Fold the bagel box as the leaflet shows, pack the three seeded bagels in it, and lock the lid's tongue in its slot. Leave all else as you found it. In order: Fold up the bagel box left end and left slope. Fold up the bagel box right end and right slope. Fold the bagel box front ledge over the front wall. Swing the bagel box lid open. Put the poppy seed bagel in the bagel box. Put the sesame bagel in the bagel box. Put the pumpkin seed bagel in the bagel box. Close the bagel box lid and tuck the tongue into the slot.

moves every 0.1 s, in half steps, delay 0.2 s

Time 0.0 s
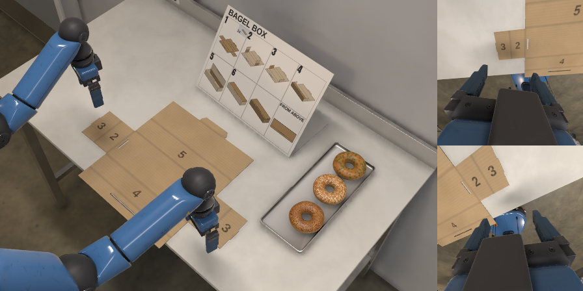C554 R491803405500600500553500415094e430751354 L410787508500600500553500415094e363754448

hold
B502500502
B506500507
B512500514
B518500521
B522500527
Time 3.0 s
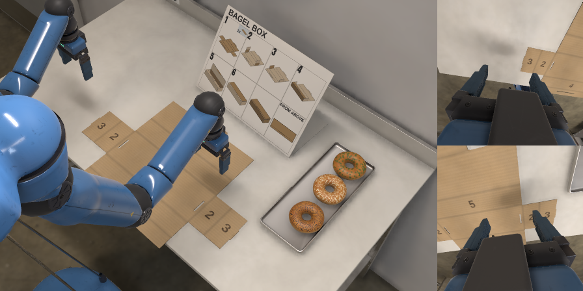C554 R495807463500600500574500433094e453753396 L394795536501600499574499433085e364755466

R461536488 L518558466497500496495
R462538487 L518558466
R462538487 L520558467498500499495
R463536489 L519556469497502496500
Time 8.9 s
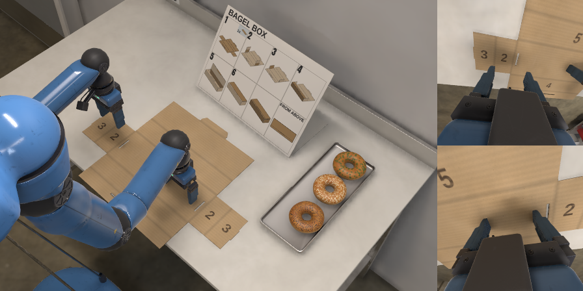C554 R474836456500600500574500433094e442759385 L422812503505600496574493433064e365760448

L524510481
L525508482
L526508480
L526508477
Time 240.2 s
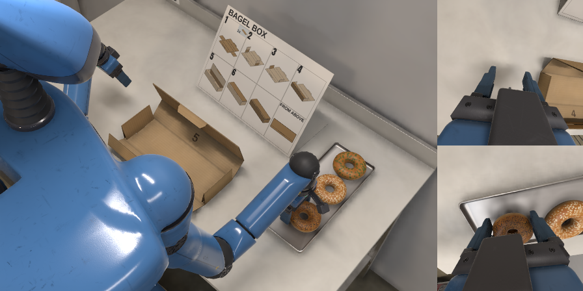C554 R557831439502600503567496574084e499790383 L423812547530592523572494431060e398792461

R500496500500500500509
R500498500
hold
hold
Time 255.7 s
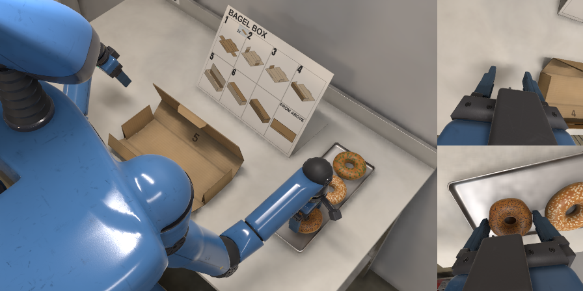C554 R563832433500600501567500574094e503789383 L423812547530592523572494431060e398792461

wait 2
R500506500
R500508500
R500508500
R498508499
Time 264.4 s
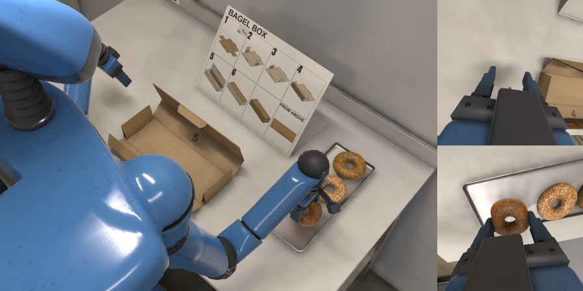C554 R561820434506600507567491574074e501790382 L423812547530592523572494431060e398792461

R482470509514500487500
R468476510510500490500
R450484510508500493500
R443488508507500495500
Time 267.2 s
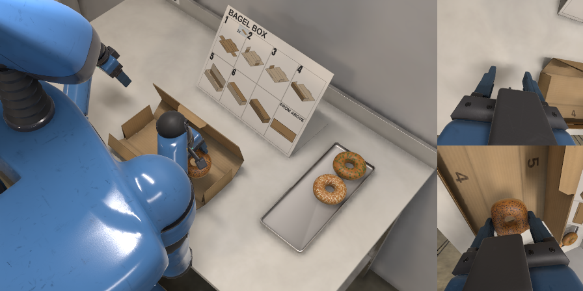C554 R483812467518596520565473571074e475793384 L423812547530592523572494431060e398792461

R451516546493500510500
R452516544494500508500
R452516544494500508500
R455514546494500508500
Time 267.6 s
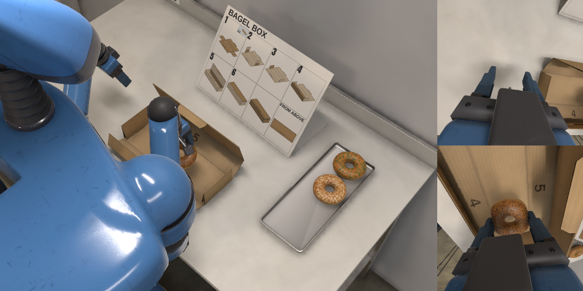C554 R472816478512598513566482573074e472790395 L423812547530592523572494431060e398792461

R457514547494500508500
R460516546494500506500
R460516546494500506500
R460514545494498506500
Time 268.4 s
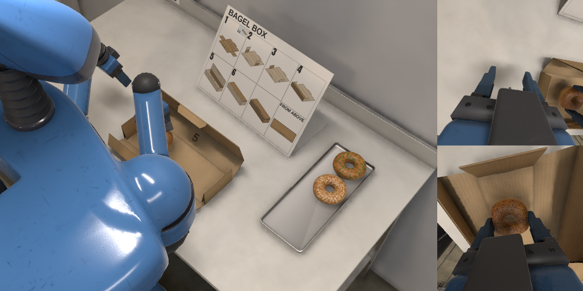C554 R454824498503600502567496574074e466776417 L423812547530592523572494431060e398792461

R484512521498502504500
R491506513
R495502504
hold
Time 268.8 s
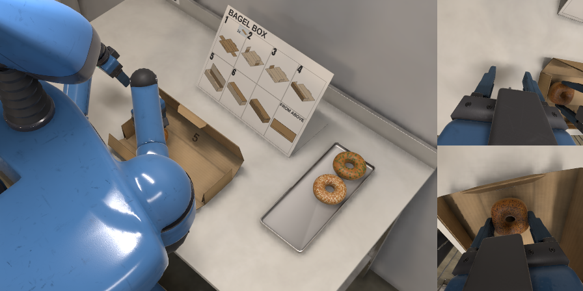C554 R450827503500600500568499573074e464770424 L423812547530592523572494431060e398792461

hold
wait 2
R500498500
hold
hold
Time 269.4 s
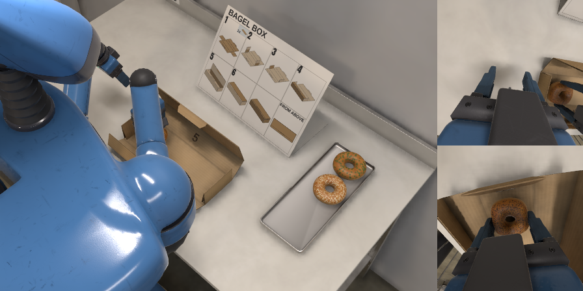C554 R450827504500600501568499573074e464769424 L423812547530592523572494431060e398792461

hold
R501504498
R501512498
R501514498
R500512500
R500512500
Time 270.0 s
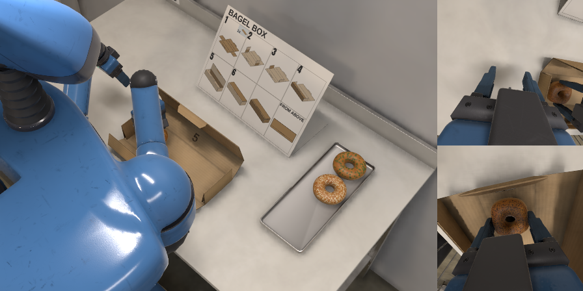C554 R450829503500600501568499573074e464769424 L423812547530592523572494431060e398792461

R500512500
R500512500
R500510500
R500506500
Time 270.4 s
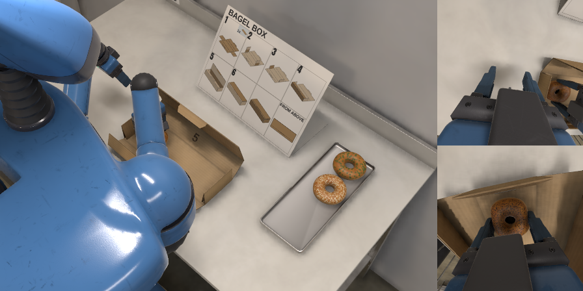C554 R450832503500600501568499573074e464769424 L423812547530592523572494431060e398792461

hold
hold
R501502498500500500520
hold
R500500500
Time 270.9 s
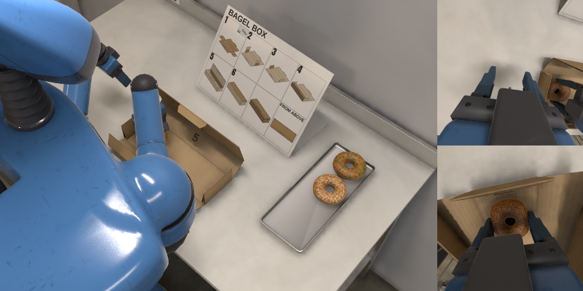C554 R450833504500600501568499573074e464769425 L423812547530592523572494431060e398792461

hold
hold
hold
hold
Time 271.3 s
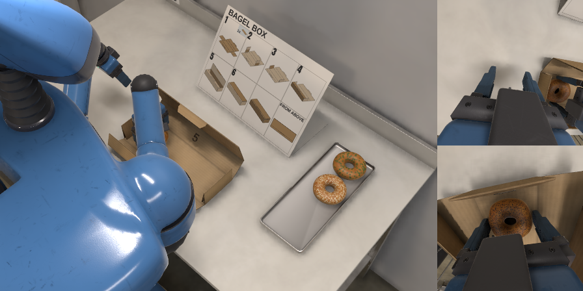C554 R450833504500600501568499573094e464769425 L423812547530592523572494431060e398792461

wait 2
R500492500
R501484498
R499482497
R499482497
R499482497
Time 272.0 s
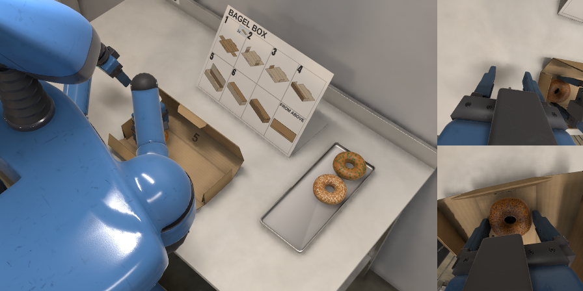C554 R450832503500600501568499573094e464769424 L423812547530592523572494431060e398792461

R499482497
R498482499
R500482500
R500488500
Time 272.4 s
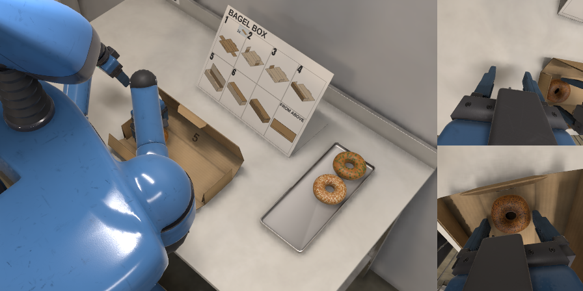C554 R450828503500600501568499573094e464770424 L423812547530592523572494431060e398792461

hold
hold
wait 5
R513490480504500497500
R526482459508498493500
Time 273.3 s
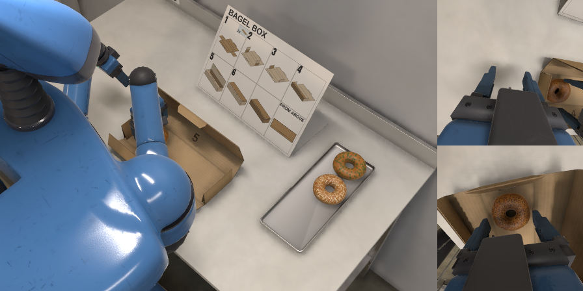C554 R449825503500600501568499573094e464770424 L423812547530592523572494431060e398792461

R532480452510498490500
R532480452509498491500
R538486450508500493500
R544490451506500492500
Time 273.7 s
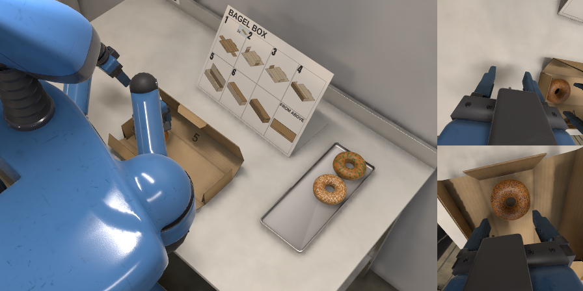C554 R454822496505600506567492574094e465777415 L423813547530592523572494431060e398792461

R548488453506500492500
R550486452506500494500
R550486452506500494500
R549488454506500494500
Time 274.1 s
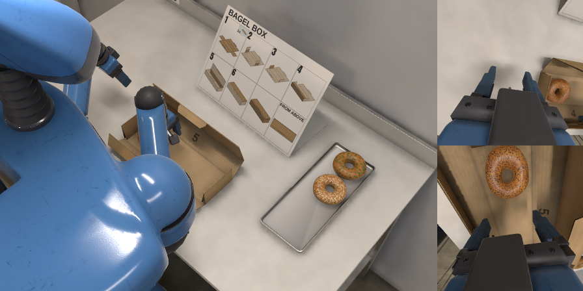C554 R463819485510599512566484573094e469786403 L423812547530592523572494431060e398792461

R552490453506500494500
R556494450503500495500
R556494450503502495500
R555492452505502496500
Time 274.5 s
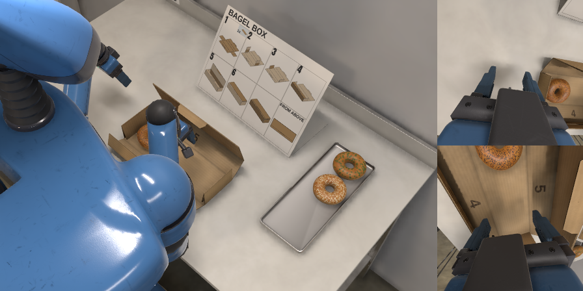C554 R475816475514598517565478572094e473791392 L423812547530592523572494431060e398792461

R555492452505500496500
R557494453503500495500
R561496458502500496500
R564498461501500498500
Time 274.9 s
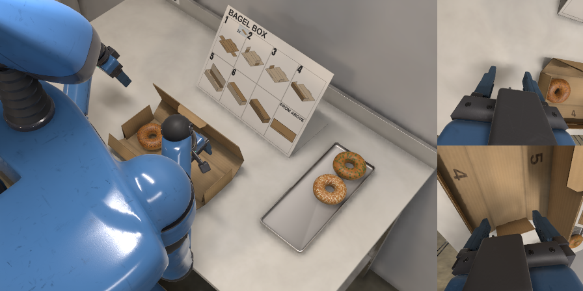C554 R487815464517596520565474571094e476794381 L423812547530592523572494431060e398792461

R564500464
R563500466501500498500
R563500466
R564500464
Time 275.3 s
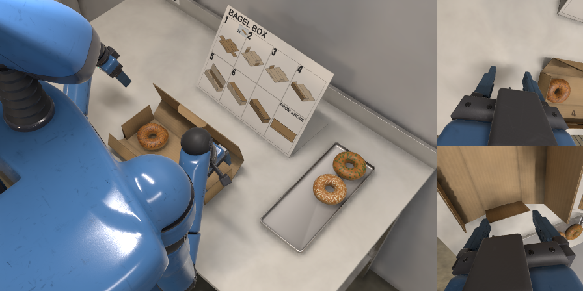C554 R501814455518596521565472571094e478796373 L423812547530592523572494431060e398792461

R564498464
R564500464
R567504472497500501500
R572508484495500502500
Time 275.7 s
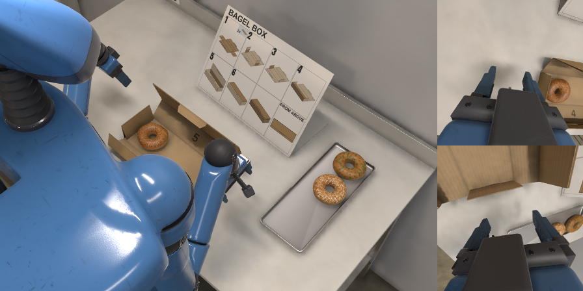C554 R516814447518596522564471571094e479796369 L423812547530592523572494431060e398792461

R573510491494500503500
R573510491493502505500
R573510491493502505500
R574510489493500505500
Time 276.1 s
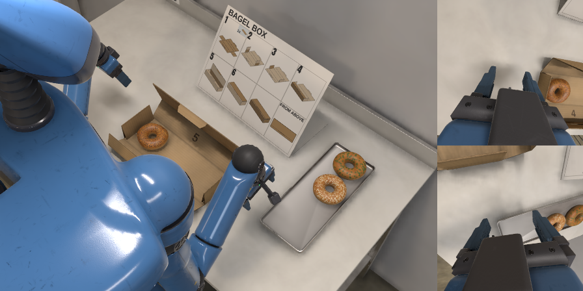C554 R531816443516597519565475572094e483795372 L423812547530592523572494431060e398792461

R574508489493500505500
R570508492494500506500
R569512503493500505500
R569516516492500507500
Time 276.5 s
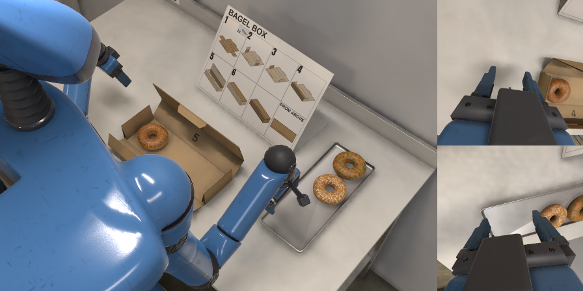C554 R548818440512598514566482573094e492793379 L423812547530592523572494431060e398792461

R568518525492500507500
R568518525490500506500
R567514527490500506500
R564512529493500505500
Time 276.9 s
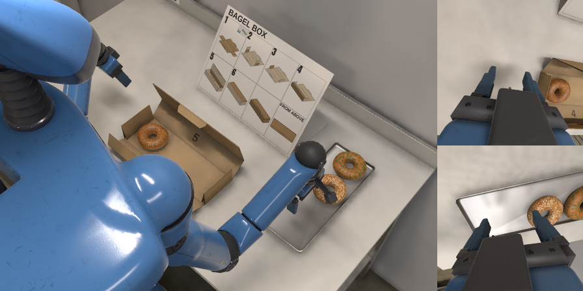C554 R563822443506600508567491574094e504787387 L423812547530592523572494431060e398792461

R550512529495502504500
R539512530
R534510534500500500500
R532508533
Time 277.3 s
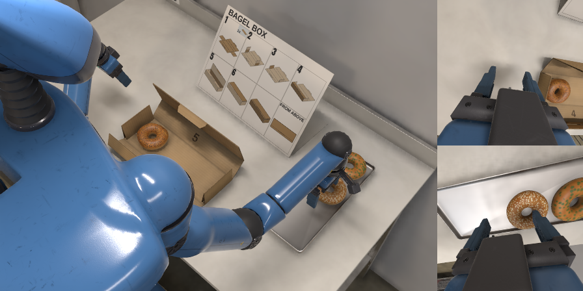C554 R577825449500600501567499574094e517778397 L423812547530592523572494431060e398792461

R519504519500500500500
hold
hold
hold
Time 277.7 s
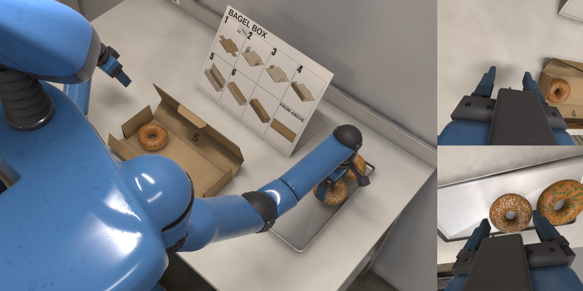C554 R584827456499600501567500574094e524770403 L423813547530592523572494431060e398792461

hold
hold
hold
hold
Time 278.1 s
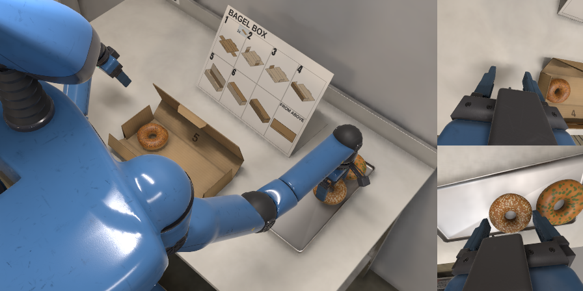C554 R584827456500600501567499574094e524770402 L423812547530592523572494431060e398792461

hold
hold
R499508502
R498516504
R499514502
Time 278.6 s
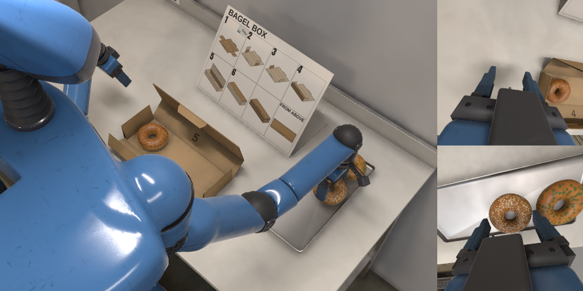C554 R584828456500600501567499574094e524770402 L423812547530592523572494431060e398792461

R498510499
R498508499
R500508500
R500508500
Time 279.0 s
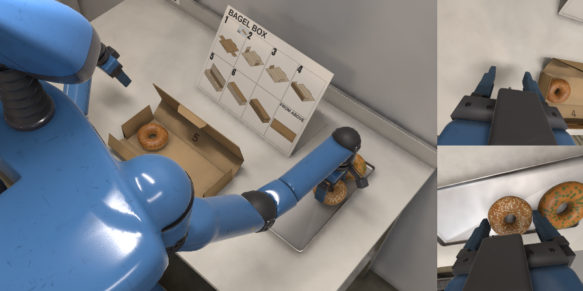C554 R583831456500600501567499574094e523770403 L423812547530592523572494431060e398792461

R500510500
R500512500
R500510500
R498510499
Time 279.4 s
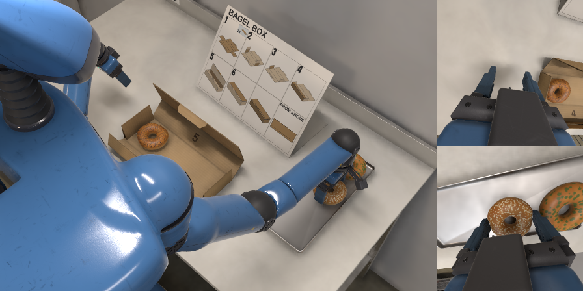C554 R583832456500600501567499574094e524770403 L423812547530592523572494431060e398792461

R498512499
R498512499
R500512500
hold
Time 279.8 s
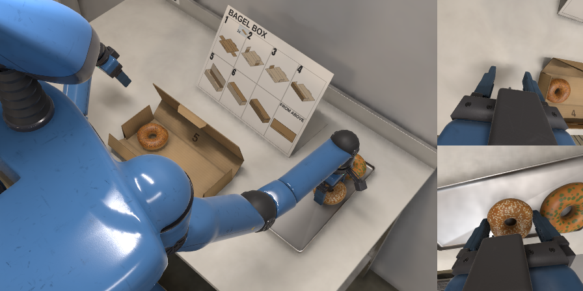C554 R583834456500600501567499574094e524770403 L423812547530592523572494431060e398792461

hold
R499506497500500500490
R499506497500500500490
R498506499499500502490
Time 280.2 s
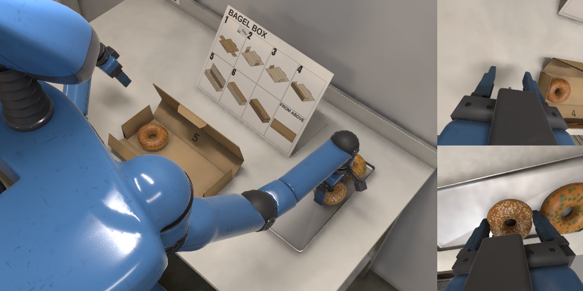C554 R583834456500600501567499574094e524770403 L423812547530592523572494431060e398792461

hold
hold
hold
hold
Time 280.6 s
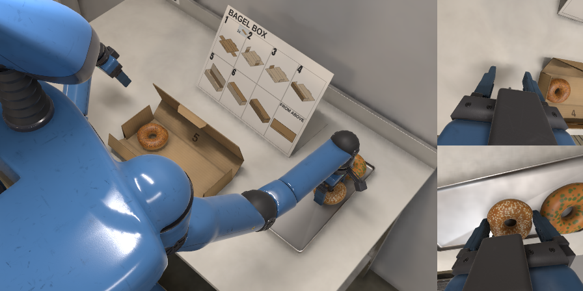C554 R583834456500600501567499574094e524769403 L423812547530592523572494431060e398792461

R499506497498500499490
R499506497498500499490
R498506499500500500490
hold
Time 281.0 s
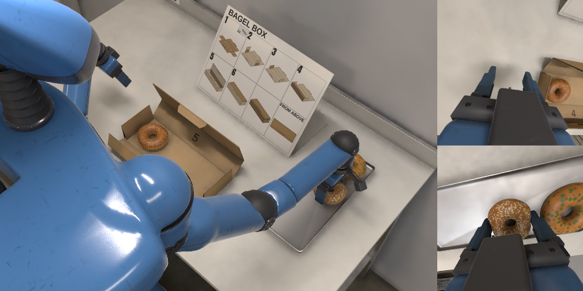C554 R583834456500600501567499574085e524770403 L423812547530592523572494431060e398792461

R500506500499500502496
hold
R498504499500500500500
hold
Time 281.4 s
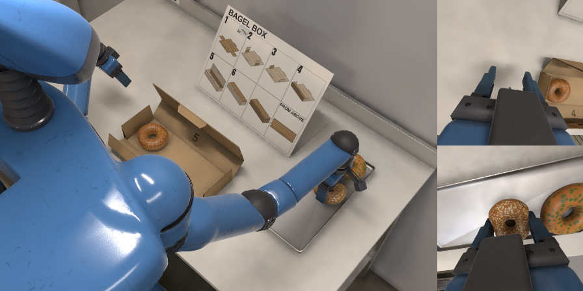C554 R583835456500600500567500574074e524769403 L423812547530592523572494431060e398792461

hold
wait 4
R500496500
R500488500
R500482500
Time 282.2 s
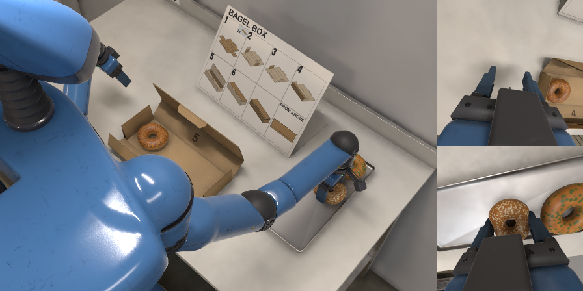C554 R583835456500600501567499574074e524770403 L423812547530592523572494431060e398792461

R500480500
R500478500
R498478499
R501478498
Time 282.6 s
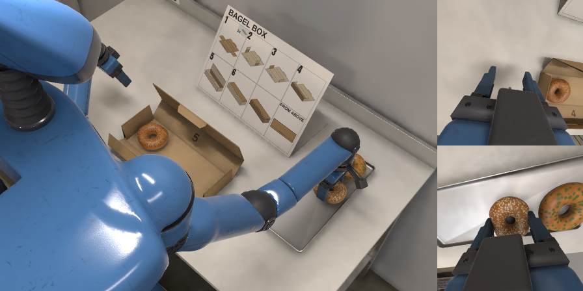C554 R583831456500600500567500574074e523770403 L423812547530592523572494431060e398792461

R501478498
R502478501
R500482500
R500488500
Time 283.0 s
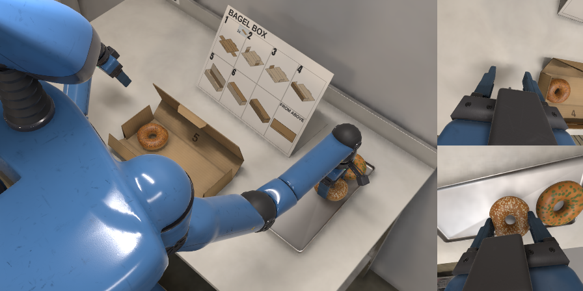C554 R583827456500600500567500574074e523770403 L423812547530592523572494431060e398792461

hold
hold
hold
hold
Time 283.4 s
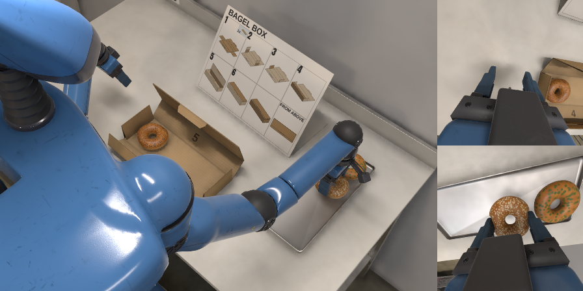C554 R583824456500600500567500574074e524770403 L423812547530592523572494431060e398792461

hold
hold
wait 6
R478484486505500496500
R459468471511500492500
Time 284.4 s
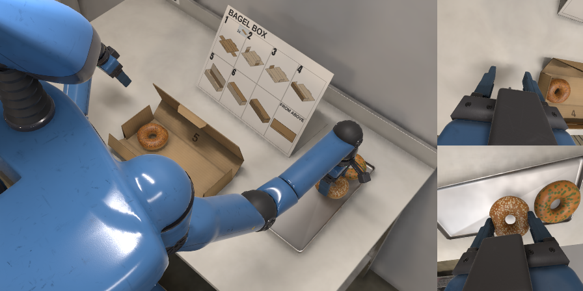C554 R583824456500600500567500574074e524770403 L423812547530592523572494431060e398792461

R452464463513500489500
R453466461511500488500
R447474467509500491500
R443480474508500493500
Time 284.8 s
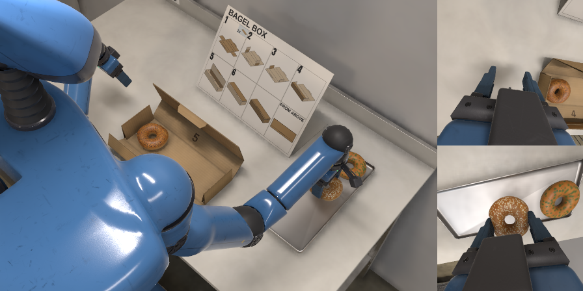C554 R577819451506600507567491574074e515779395 L423813547530592523572494431060e398792461

R441482478508500493500
R439482479508500493500
R437482478508500493500
R440484482508500493500
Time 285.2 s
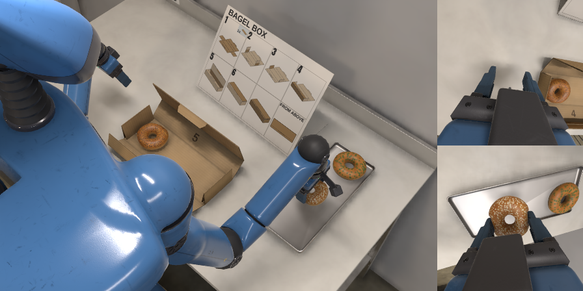C554 R564814445513598514566481573074e503788386 L423812547530592523572494431060e398792461

R438490492507500495500
R436496500504500497500
R437500503501500498500
R437500503503500499500
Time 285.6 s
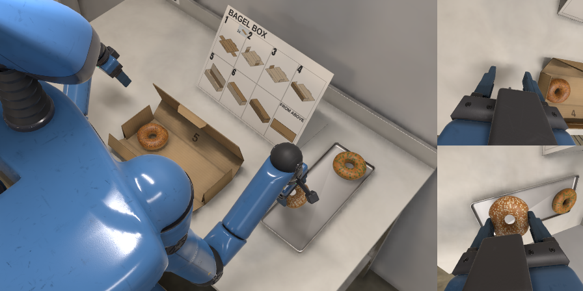C554 R550811441518596521565473571074e492793378 L423812547530592523572494431060e398792461

R435498504503500499500
R436498505503498499500
R436498505504498497500
R436496505
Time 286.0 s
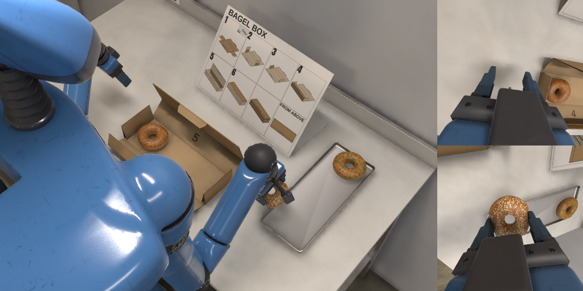C554 R536811442520596522565471570074e484795373 L423813547530592523572494431060e398792461

R435498507503500499500
R435498511503500499500
R436500523
R437500534
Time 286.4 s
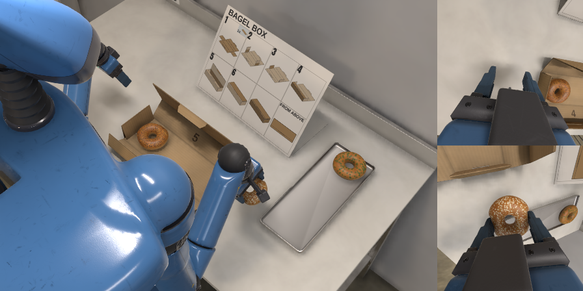C554 R522810443521595524564468570074e479796368 L423812547530592523572494431060e398792461

R438502540
R440502541499500502500
R438502540
R439500538
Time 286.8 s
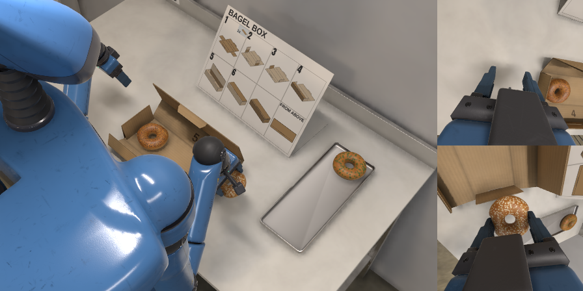C554 R508810450522594525564467570074e478796369 L423812547530592523572494431060e398792461

R436502539499500502500
R437504541
R444512541495500504500
R451520542494498508500
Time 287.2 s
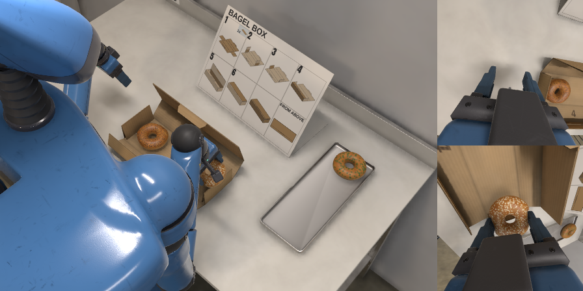C554 R494811459521595524564468570074e476795376 L423812547530592523572494431060e398792461

R455524542493498510500
R456526540491500509500
R456526540491500509500
R460526538493500510500
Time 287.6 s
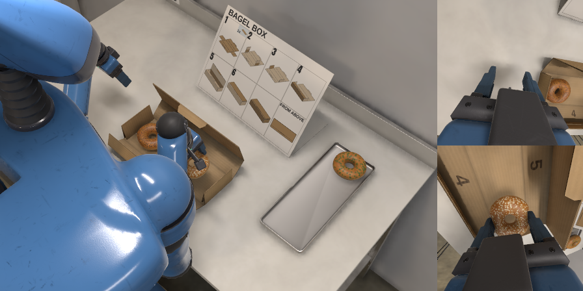C554 R482815468517597519565474572074e474793385 L423812547530592523572494431060e398792461

R467528537493500510500
R474530536492500507500
R477530535492500507500
R479530534494502508500
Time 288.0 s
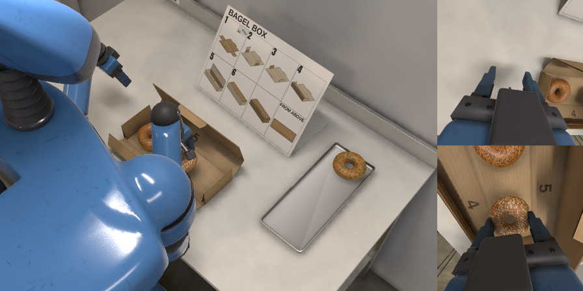C554 R473822477511599512567484573074e473790395 L423812547530592523572494431060e398792461

R489528526494500508500
R497524514494500506500
R500518504497500505500
R500512500
